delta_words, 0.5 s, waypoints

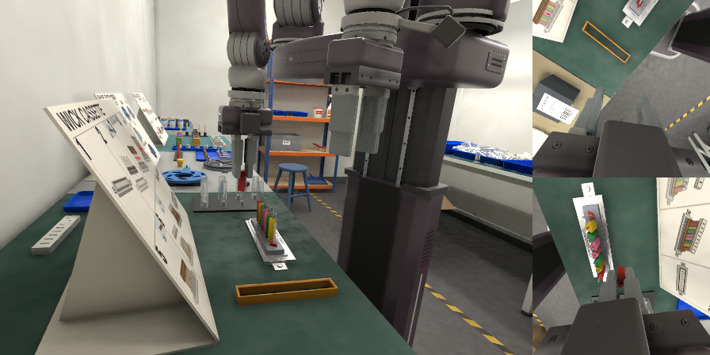R -38 142 609, -1 100 0, -95 -1 -31, 13. L 120 52 415, 0 100 0, 76 0 65, 50. Base. Camera 284, 2 24 97, 100 -6 0

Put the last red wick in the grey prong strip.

R right 69 down 11 near 73 cw 4 tipright 1 close 3 L right 0 tipaway 0
